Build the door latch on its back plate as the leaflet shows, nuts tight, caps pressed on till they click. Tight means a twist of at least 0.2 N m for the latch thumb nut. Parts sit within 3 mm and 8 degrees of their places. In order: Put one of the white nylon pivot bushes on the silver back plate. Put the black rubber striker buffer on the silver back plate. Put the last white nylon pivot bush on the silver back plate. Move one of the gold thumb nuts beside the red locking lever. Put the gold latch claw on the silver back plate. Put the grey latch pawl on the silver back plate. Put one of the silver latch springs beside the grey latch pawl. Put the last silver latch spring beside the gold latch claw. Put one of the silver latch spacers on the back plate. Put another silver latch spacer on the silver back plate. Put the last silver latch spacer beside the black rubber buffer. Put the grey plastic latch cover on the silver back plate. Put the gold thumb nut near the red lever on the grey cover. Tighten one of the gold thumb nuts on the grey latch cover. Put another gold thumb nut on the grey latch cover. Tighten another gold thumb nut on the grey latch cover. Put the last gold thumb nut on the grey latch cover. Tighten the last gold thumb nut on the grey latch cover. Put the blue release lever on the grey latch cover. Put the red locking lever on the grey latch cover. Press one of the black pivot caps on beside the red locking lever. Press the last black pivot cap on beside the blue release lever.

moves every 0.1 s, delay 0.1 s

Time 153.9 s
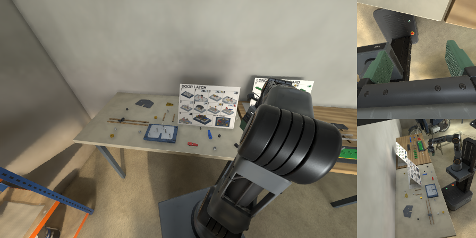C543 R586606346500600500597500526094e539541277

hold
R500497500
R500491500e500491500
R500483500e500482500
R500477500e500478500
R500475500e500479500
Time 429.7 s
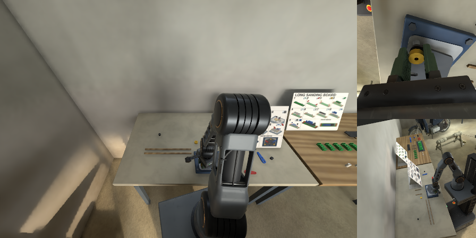C543 R536675334500600500478500597025e533547301

R499500501500558500500
R499500501500558500500
R499500501500558500500
R500500501500558500500
R500500501500558500500
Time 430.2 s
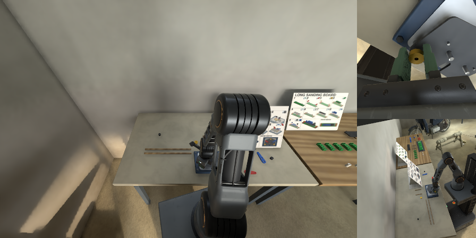C543 R535675334500600500577500564025e533548301

R499500501500558500500
R499500500500558500500
R499500500500558500500
R499500500500558500500
R499500500500558500500
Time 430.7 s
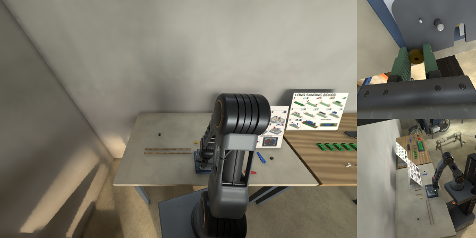C543 R535675334500600500591500459025e533548301

R499500500500558500500
R499500500500558500500
R499500500500557500500
R499500500500558500500
R499500500500558500500
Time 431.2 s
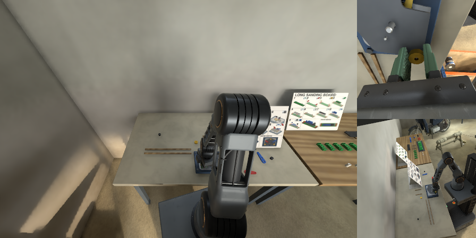C543 R535676334500600500504500400025e533548301

R499500500500558500500
R499500500500558500500
R499500500500558500500
R499500500500558500500
R499500500500554500514
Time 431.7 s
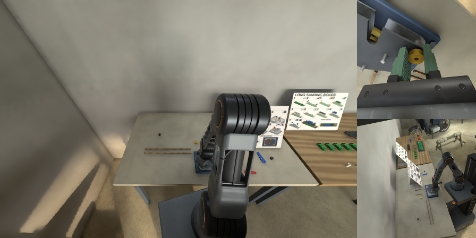C543 R535676334500600500412500452025e533548301

R499500500500533500507
R499500500500511500500
hold
hold
hold
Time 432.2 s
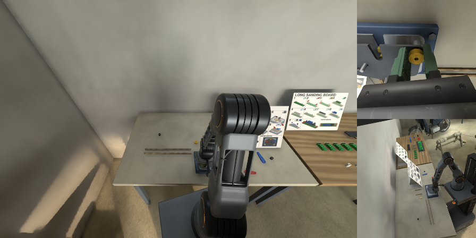C543 R535676334500600500402500480026e533548301

hold
hold
hold
hold
R500500500500476500500
R500500500500451500500
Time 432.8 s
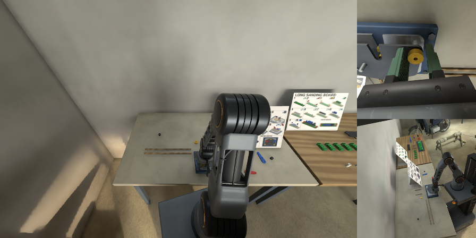C543 R535676334500600500406500465032e533548301

R500500500500443500500
R500499500500442500500
R500499500500442500500
R500499500500442500500
R500500500500442500500
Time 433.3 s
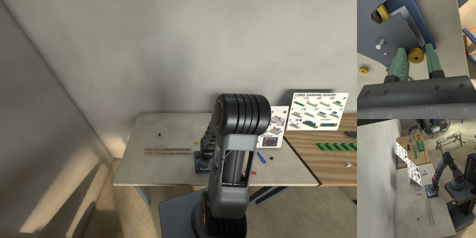C543 R535675334500600500489500401032e533547301

R500501500500442500500
R500501500500442500500
R500500500500442500500
R500500500500442500500
R501500500500442500500
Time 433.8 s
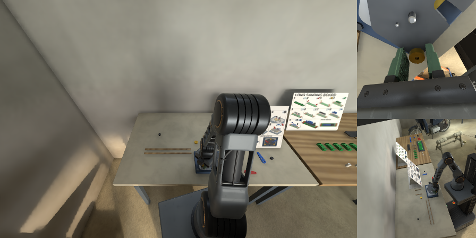C543 R535676334500600500584500446032e533548301

R500500500500442500500
R500500500500442499500
R500500500500442499500
R500500500500442500500
R500500500500442500500
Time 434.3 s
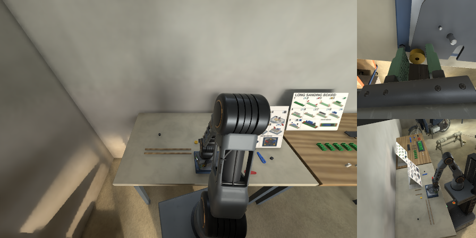C543 R535676334500600500586500551032e533548301

R500499500500442500500
R500499500500442500500
R500500500500442500500
R500500500500443500500
R500500500500442500500
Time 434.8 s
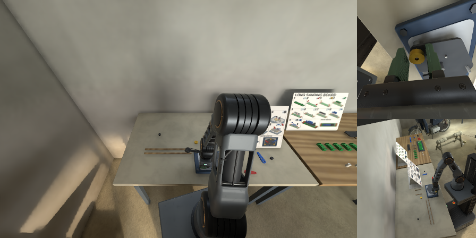C543 R535675334500600500493500600032e533547301

R500500500500442500500
R500500500500442500500
R500501500500442500500
R501501500500446500500
R501500500500467500500
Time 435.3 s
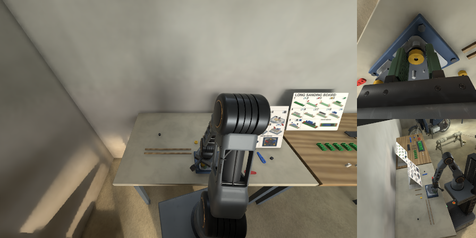C543 R535676334500600500408500540032e534548301

R500500500500489500468
hold
R500500500
hold
hold
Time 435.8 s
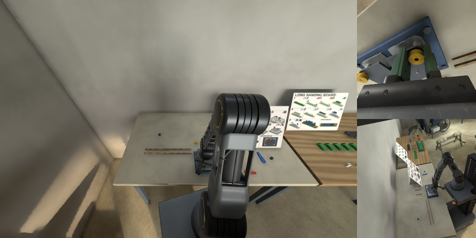C543 R535676334500600500405500531025e533548301

hold
R500499500500504500500
R500500500500524500500
R499500500500546500500
R499500500500556500500
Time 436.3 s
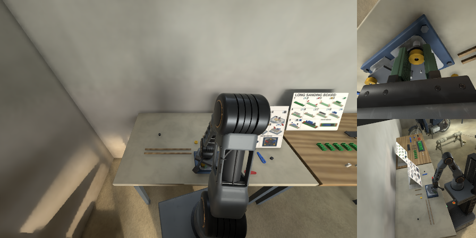C543 R535676334500600500422500563025e533548301

R500500500500558500500
R500500500500558500500
R499500500500558500500
R499500500500558500500
R499499500500558500500
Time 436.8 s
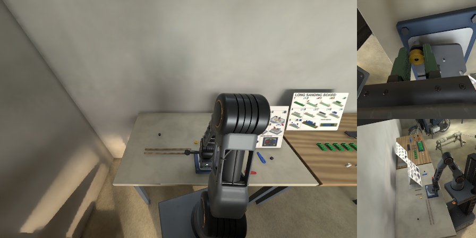C543 R535676334500600500522500598025e533548301

R499499499500558500500
R499499499500558500500
R499499499500558500500
R499499499500558500500
R499499499500558500500
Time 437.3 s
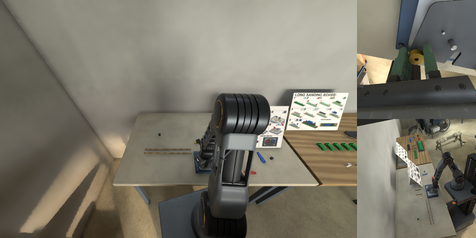C543 R535676334500600500597500524025e533548301

R499499499500558500500
R499499499500558500500
R499499499500558500500
R499499499500558500500
R499499499500557500500
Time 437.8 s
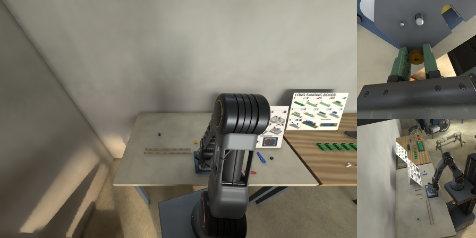C543 R535676334500600500565500424025e533548301

R499499500500557500500
R499499500500558500500
R499499500500558500500
R499499500500558500500
R499499500500558501500
